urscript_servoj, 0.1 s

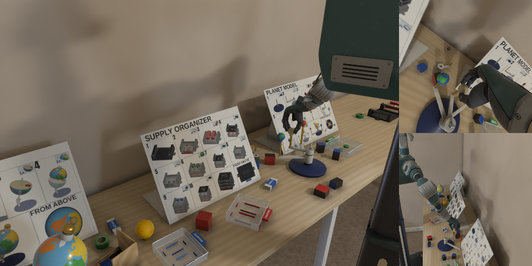R joints -26 88 -38 115 -15 -40 119, 298 -411 155, 0 0 -100, 93 -36 0, 20, tips 15 30 124, 23 65 125, 6 65 125, -10 43 56, -22 42 51. Torso joints 906. Base. Camera -50 750 709, 51 -74 -44, -83 -56 -2
servoj([-0.4568, 1.5373, -0.6647, 2.0024, -0.2593, -0.6928, 2.0829])
rq_move(202)
set_thumb([0.015, 0.030, 0.124])
set_index([0.023, 0.065, 0.125])
set_middle([0.006, 0.065, 0.125])
set_ring([-0.010, 0.043, 0.056])
set_little([-0.022, 0.042, 0.051])
set_torso([0.906])
set_base([0.000, 0.000, 0.0000])

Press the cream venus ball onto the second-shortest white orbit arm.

servoj([-0.4524, 1.5228, -0.6629, 1.9925, -0.2562, -0.6893, 2.0685])
rq_move(241)
set_thumb([0.016, 0.044, 0.120])
set_index([0.022, 0.057, 0.122])
set_middle([0.006, 0.057, 0.122])
set_little([-0.021, 0.041, 0.051])
set_base([0.000, 0.000, 0.0001])
